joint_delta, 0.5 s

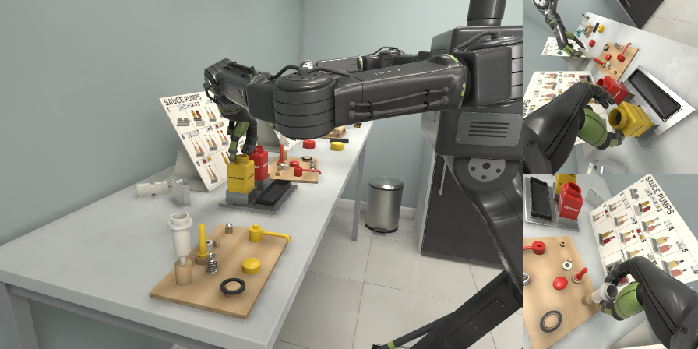R joints 95 68 -100 83 115 -53 -39, 530 -372 134, 0 0 -100, 71 70 0, 32, tips 15 23 124, 24 69 125, 7 71 125, -10 41 58, -21 40 53. L joints 80 29 -76 77 105 -67 -61, 544 48 140, 18 -4 -98, 18 98 -1, 54, tips 15 -12 124, 23 -82 125, 6 -82 125, -10 -40 66, -22 -39 60. Torso joints 454. Base. Camera 232 896 372, 27 -91 -31, -96 -29 0

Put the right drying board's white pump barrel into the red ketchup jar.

R577496475501509455523485t501517496i498491498m500491497r500500499l500501499 L557514500508532468528499t500500500i500500500m500500500r500500500l501501500 T495 B500500500
